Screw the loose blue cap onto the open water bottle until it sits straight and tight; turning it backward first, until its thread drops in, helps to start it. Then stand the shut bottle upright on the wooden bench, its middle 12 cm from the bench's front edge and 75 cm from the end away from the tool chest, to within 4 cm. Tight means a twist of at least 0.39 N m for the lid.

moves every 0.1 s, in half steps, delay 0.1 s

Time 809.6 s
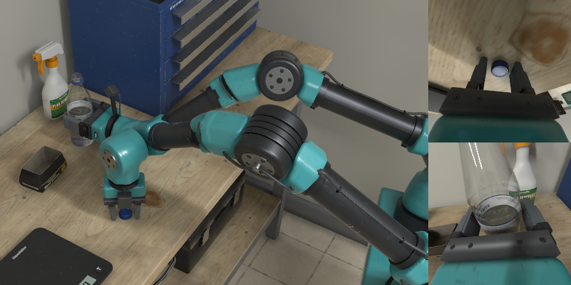C540 R428773592411500546546500589078 L466794523500600500599500512044

R500500500
R500500500500500500494
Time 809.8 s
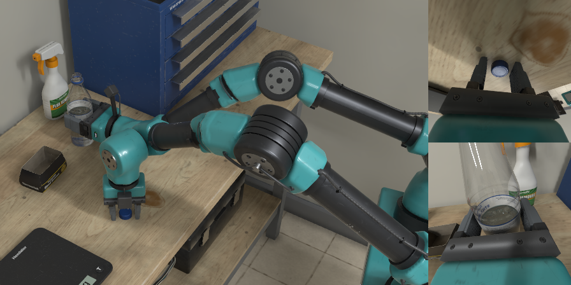C540 R428773592411500546546500589072 L466794523500600500599500512040

L500500500500500500494
R500500500500500500494
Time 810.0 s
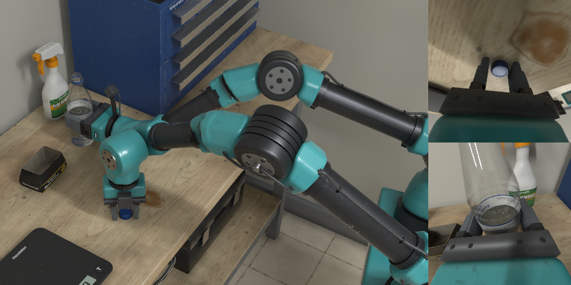C540 R428773592411500546546500589066 L466794523500600500599500512032

L500500500500500500494
R500500500500500500494
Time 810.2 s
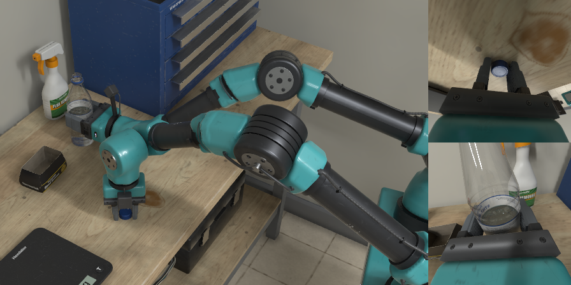C540 R428773592411500546546500589062 L466794523500600500599500512031

hold
hold
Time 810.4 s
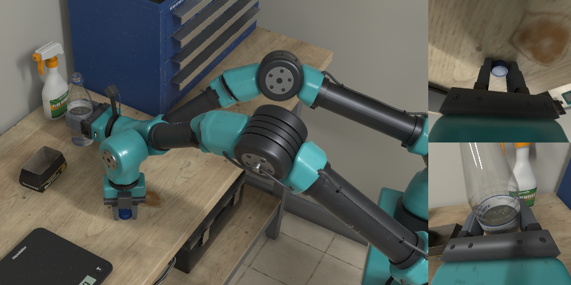C540 R428773592411500546546500589061 L466794523500600500599500512030

L500500500500500500494
R500500500500500500494
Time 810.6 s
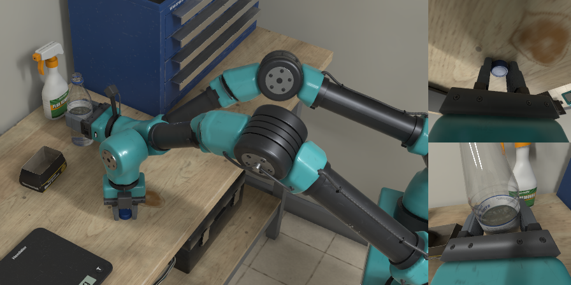C540 R428773592411500546546500589061 L466794523500600500599500512030

hold
hold
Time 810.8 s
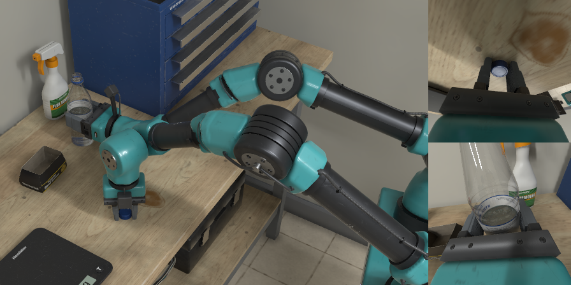C540 R428773592411500546546500589061 L466794523500600500599500512030

R503496499 L503490499500502500500
R507490499 L503476499500504500500
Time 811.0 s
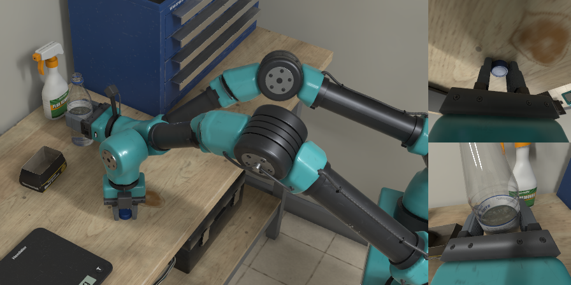C540 R428773592411500546546500589061 L466793522500600500599500511030

R513478500 L505454498500506500500
R521472501 L510434498500508500500
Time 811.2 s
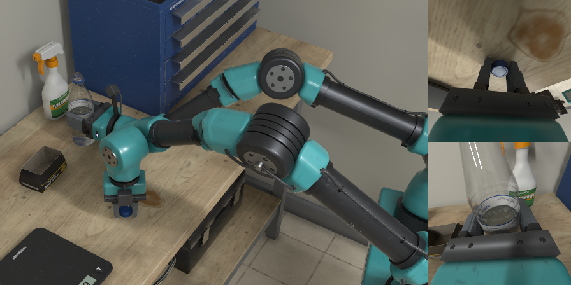C540 R429772592411500546546500589061 L466790522500600500600500510030

R540474499 L516414503500512500500
R554480499500502500500 L522408510498512499500
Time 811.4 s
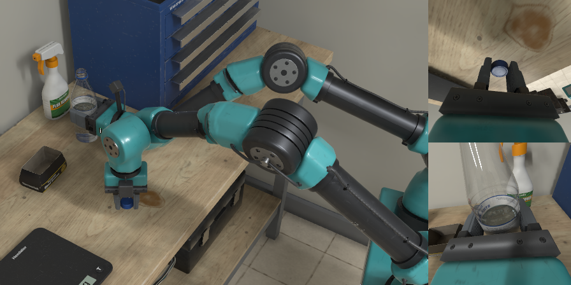C540 R432769592411500546546500589061 L468782522499600500600501506030

R566488501500504500500 L526410524498512499500
R572496501500508500500 L531418537500514500500
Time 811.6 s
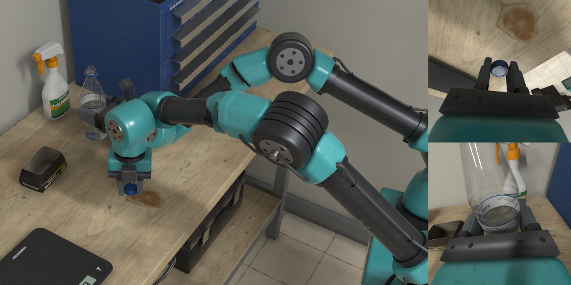C540 R439767592411500546546500589061 L470772524499600499600501501030

R574498502500510500500 L537422549500514500500
R573500500500510500500 L539428554500514500500
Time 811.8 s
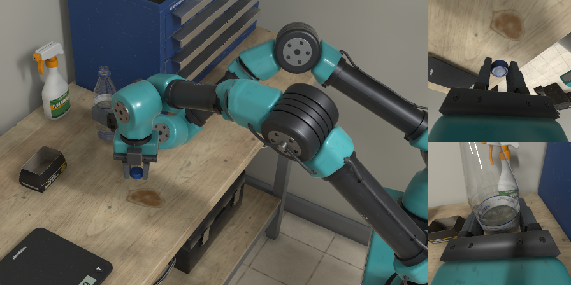C540 R447767592413500549549500587061 L474763529499600500600501496030

R575500500500510500500 L540432561500514500500
R575500500500510500500 L541434562500514500500
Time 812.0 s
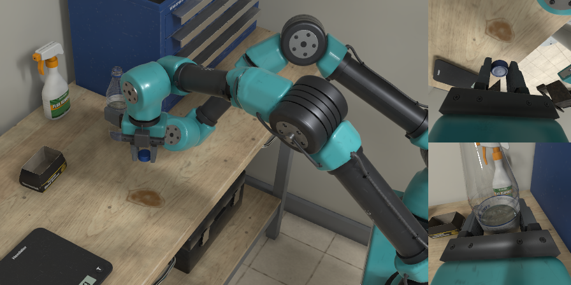C540 R456767592415500552552500585061 L478755535499600500600501490030

R574500502500512500500 L541438562500514500500
R577500501500512500500 L542436565500514500500
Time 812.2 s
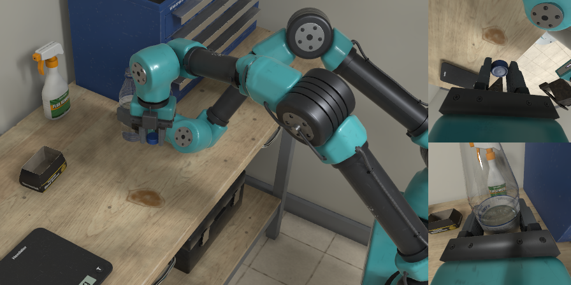C540 R464767592417500555555500583061 L483747542499600500599501485030

R573502500500510500500 L541440566501514498500
R574500498500510500500 L543442567501514498500
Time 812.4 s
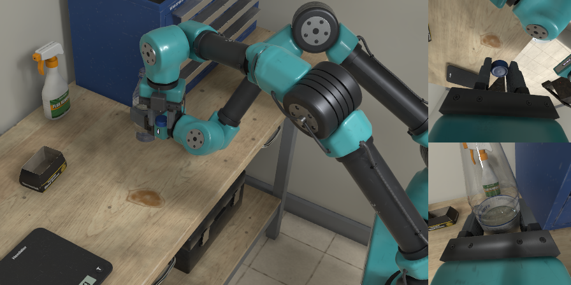C540 R472767592419500558558500581061 L487740550499600500598501479030

R573500500499510502500 L545448568500514500500
R575500500499510502500 L548454572500516500500
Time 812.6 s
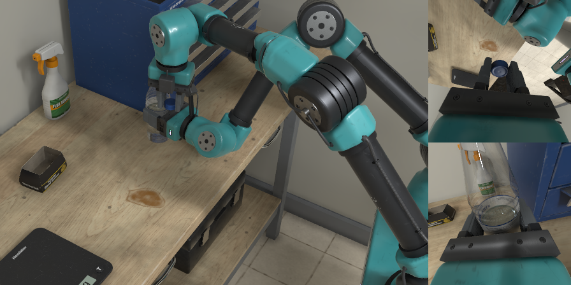C540 R481767592421500561561500579061 L492734557499600500597501474030

R575500500500512500500 L552468576501516498500
R575500500500512500500 L554480577501514498500
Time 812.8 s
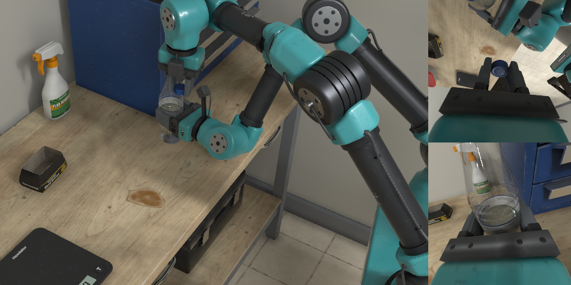C540 R489767592423500564564500577061 L497729565499600500595501468030

R569500500500510500500 L549496568500514500500
R563500499500508500500 L545506559500512500500
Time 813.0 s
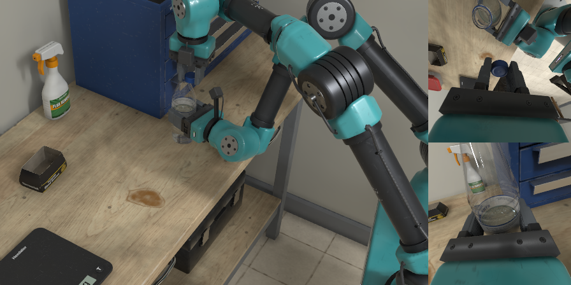C540 R499767592426500568568500574061 L505728576500600500592500462030

R552500498500508500500 L531508542500508500500
R539500501 L519506525500506500500
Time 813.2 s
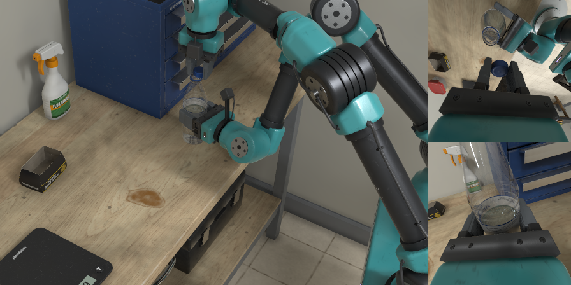C540 R504767592428501569569500572061 L508729580500600500591500459030

R527500500502504501500 L508500511
R515500501 L503500504
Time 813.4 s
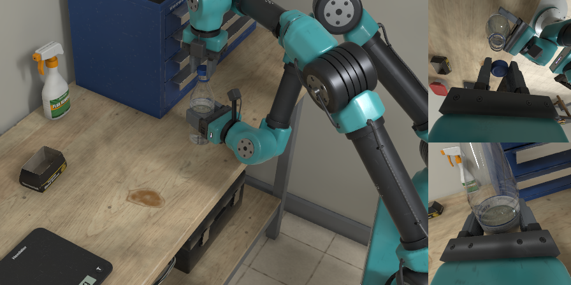C540 R508767592429500570570500571061 L510729582499600500590500457030

R506500501500502500500
R502500501
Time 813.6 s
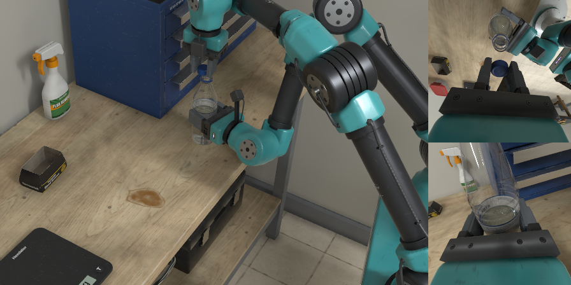C540 R509767592429500571571500571061 L510729582500600500590500457030

hold
hold
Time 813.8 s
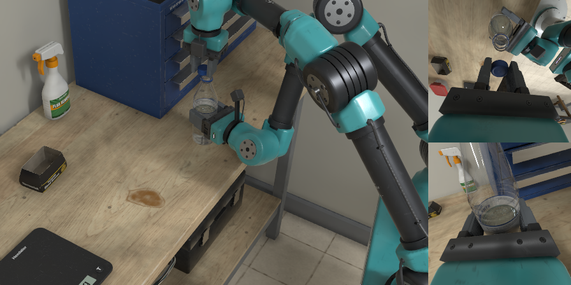C540 R509767592430500571571500570061 L510729582500600500590500457030

L502502505500500500492
L504504511
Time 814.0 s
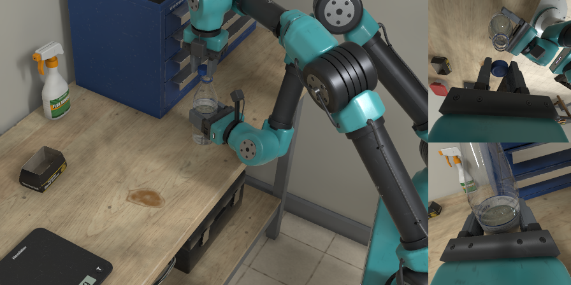C540 R509767592430500571571500570061 L510729582500600500590500457030

L507506519
L508508524
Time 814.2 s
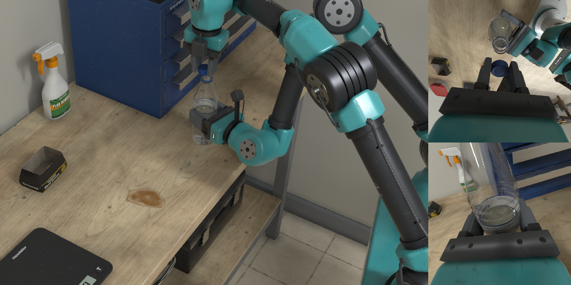C540 R509767592430500571571500570061 L510730584500600500590500457030

L508512524
L508512521
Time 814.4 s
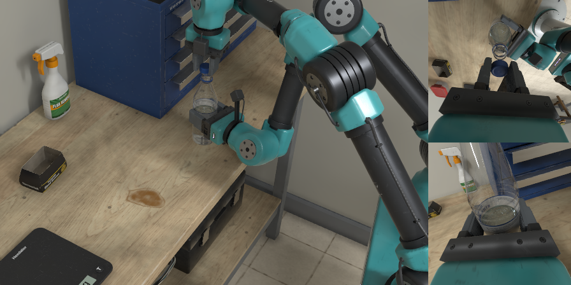C540 R509767592430500571571500570061 L511731586500600500590500457030

L505514513
L502514505500496500500
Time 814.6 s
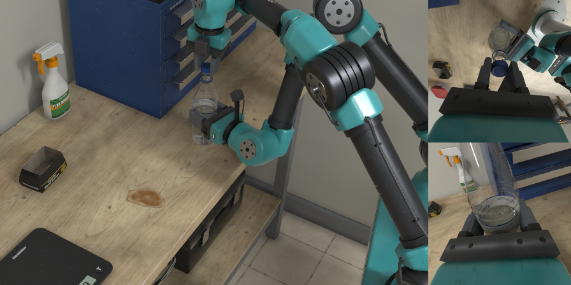C540 R509767592430500571571500570061 L512732589500600500590500457030

L500512500501484498500
L500510500500472500500
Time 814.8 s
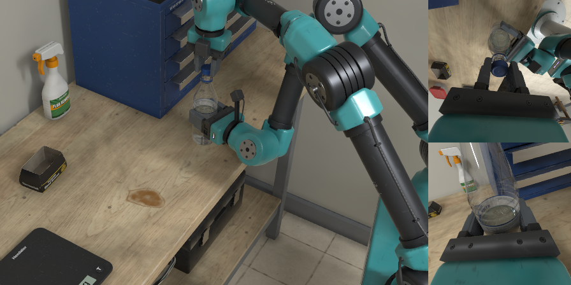C540 R509767592430500571571500570061 L512734589500600500592500460030

L498508499500464500500
L500508500500464500500
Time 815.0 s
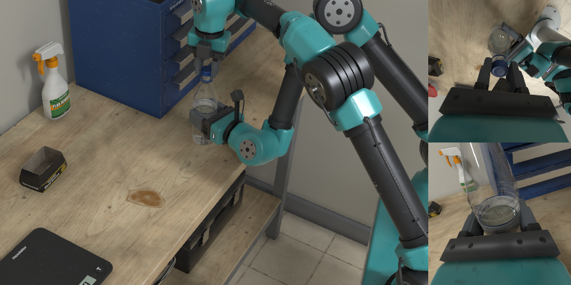C540 R509767592430500571571500570061 L512735589500600500596500472030

L500508500500464500500
L500508500500466500500
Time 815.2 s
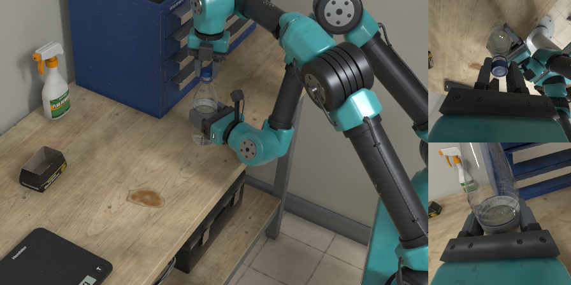C540 R509767592430500571571500570061 L512736589500600500599500485030

L500508500500480500500
L500508500
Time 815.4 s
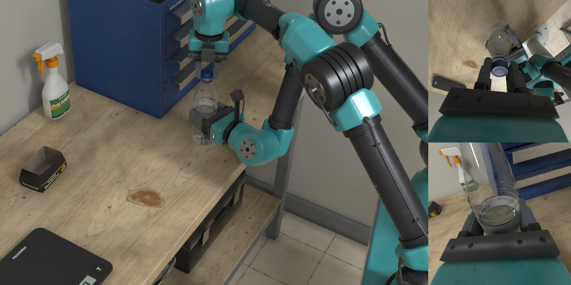C540 R509767592430500571571500570061 L512737589500600500600500497030

hold
hold
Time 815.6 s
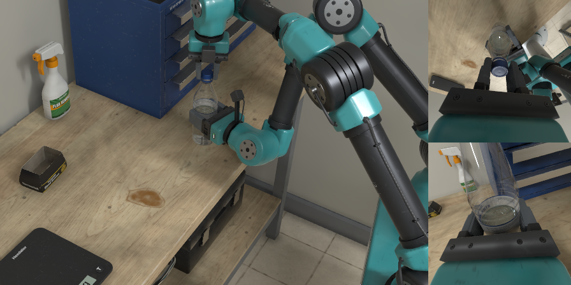C540 R509767592430500571571500570061 L512737589500600500600500498030

hold
R500498500500500500492 L500502500500544500500
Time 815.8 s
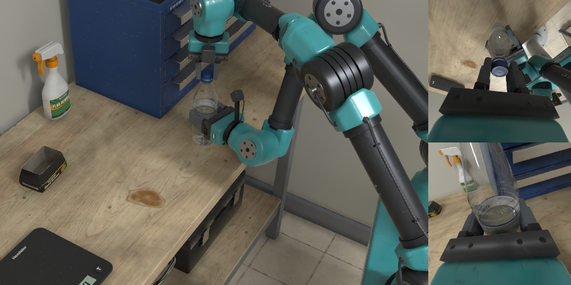C540 R509767592430500571571500570061 L512737589500600500600500498030

L500502500500586500500
L500502500500600500500
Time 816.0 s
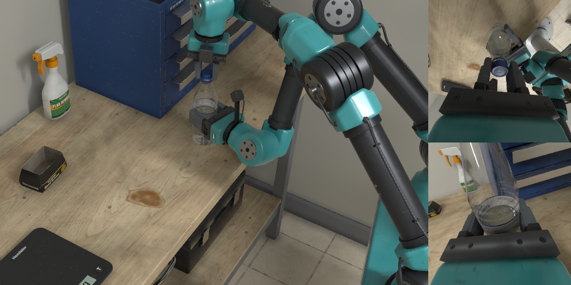C540 R509767592430500571571500570060 L512737589500600500597500476030

L500502500500602500500
L500502500500602500500
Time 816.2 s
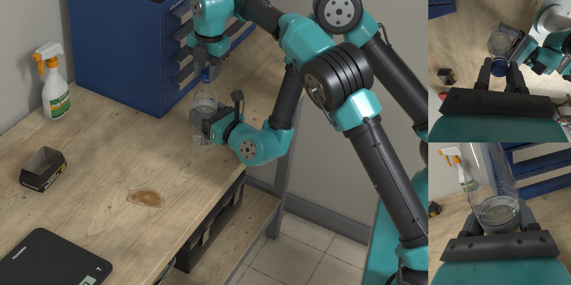C540 R509767592430500571571500570060 L512737589500600500581500441030

L500502500500602500500
L500502500500602500500
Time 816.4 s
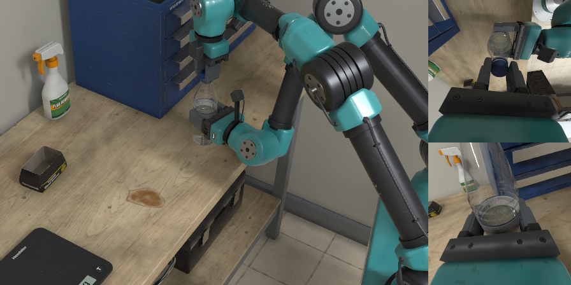C540 R509767592430500571571500570060 L512737589500600500552500414030

L500502500500598500500
L500502500500602500500
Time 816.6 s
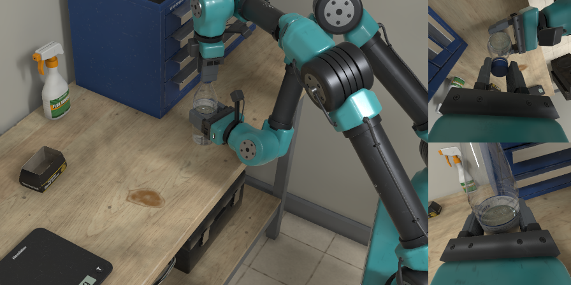C540 R509767592430500571571500570060 L512737589500600500507500400030

L500504500500602500500
L500504500500600500500
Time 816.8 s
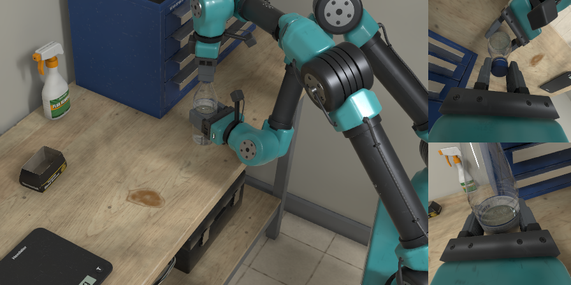C540 R509767592430500571571500570060 L512737589500600500478500402030

L500502500500602500500
L500502500500600500500
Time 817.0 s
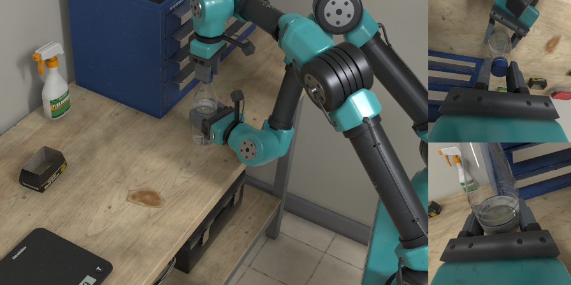C540 R509767592430500571571500570060 L512737589500600500442501418030

L500502500499602502500
L500502500499602502500
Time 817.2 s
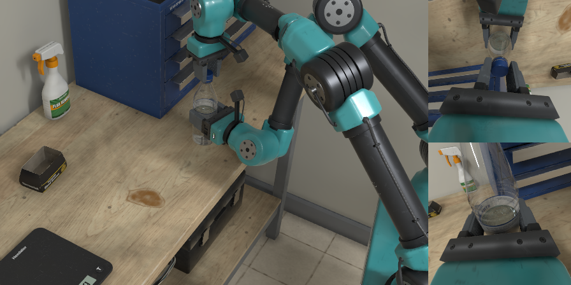C540 R509767592430500571571500570060 L512737589500600500416501446030

L500502500500602500500
L500502500500602500500
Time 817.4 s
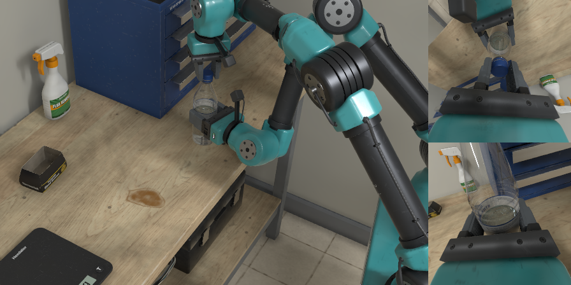C540 R509767592430500571571500570060 L512737589500600500402500483030

L500502500499600502500
L500502500499600502500
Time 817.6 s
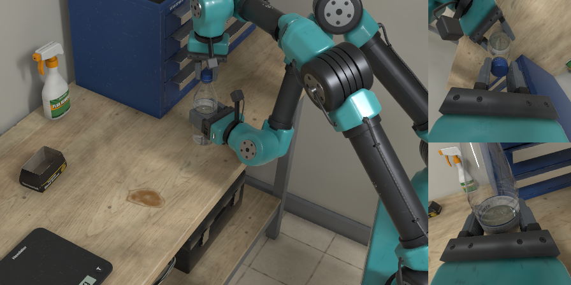C540 R509767592430500571571500570060 L512737589500600500402500521030

L500502500500600500500
L500502500500602500500
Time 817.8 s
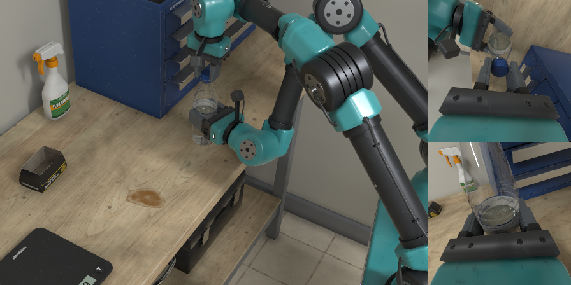C540 R509767592430500571571500570060 L512737589500600500417500556030

L500502500500602500500
L500502500500600500500
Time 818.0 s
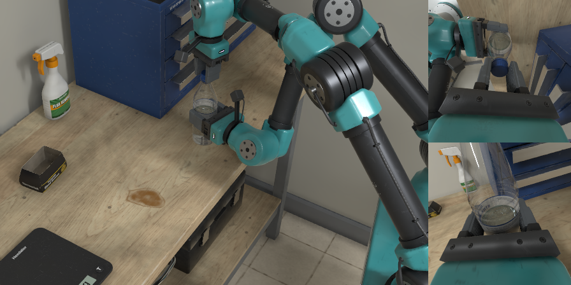C540 R509767592430500571571500570060 L512738589500600500445500583030

L500502500500600500500
R500498500 L500502500500598500500
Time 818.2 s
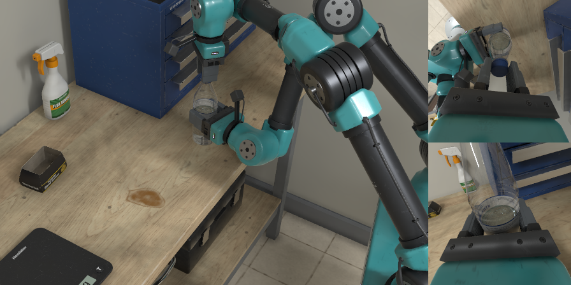C540 R510767592430500572572500570060 L512738589501600500480500598030

L500502500499568502500
L500502500499530502500
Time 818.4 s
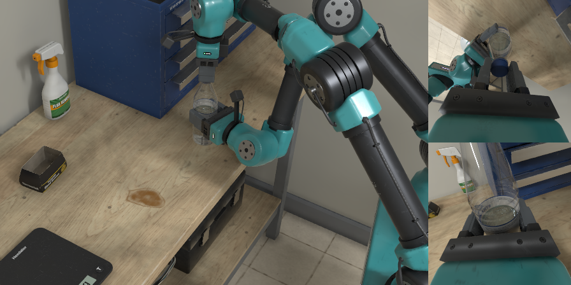C540 R510767592431500573573500569059 L512738589500600500515500599030

R498498499500494500492
R498498499 L498502499500504500500
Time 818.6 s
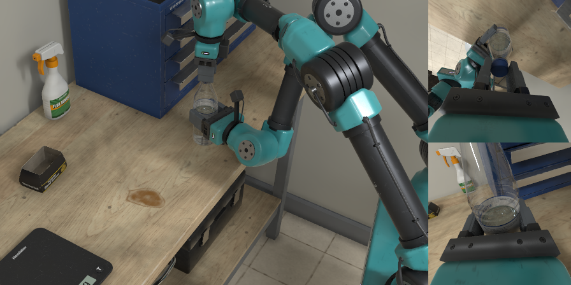C540 R510767592431500573573500569059 L512738589500600500518500598030

hold
hold
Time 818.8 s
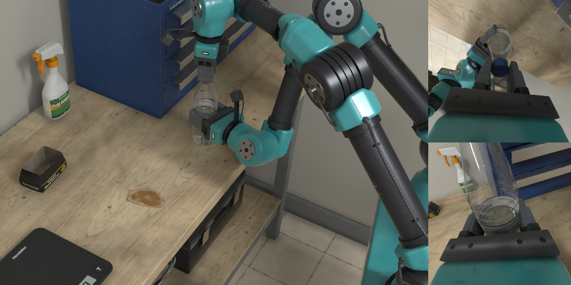C540 R509767592431500572572499569059 L512738589500600500518500598030

R500498500499496502500
hold
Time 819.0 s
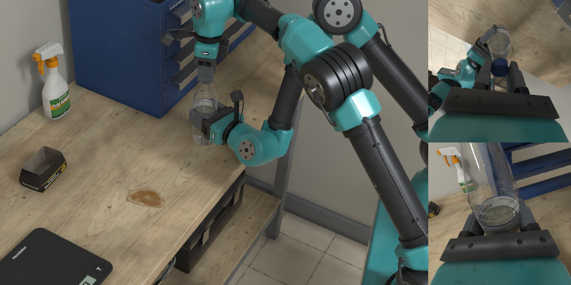C540 R509767592431500572572499569059 L512738589500600500518500598030

hold
L501502498500504500513
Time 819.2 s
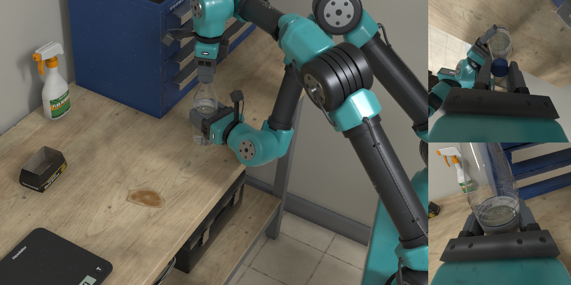C540 R509767592431500572572499569059 L512738589500600500518500598030

hold
R500498500
